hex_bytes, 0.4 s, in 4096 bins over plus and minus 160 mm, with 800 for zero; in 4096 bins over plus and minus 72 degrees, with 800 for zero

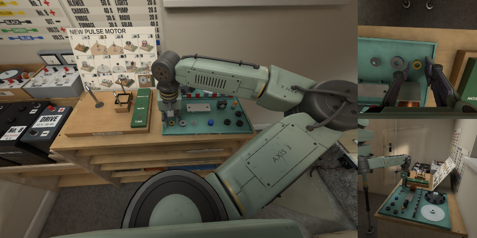R -33 434 334, 0 100 0, -100 0 -9, 36. Base. Head -3 52. Camera 468, 0 78 62, 100 0 0

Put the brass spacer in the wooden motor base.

8027FA80E800800800EB9800800800800800
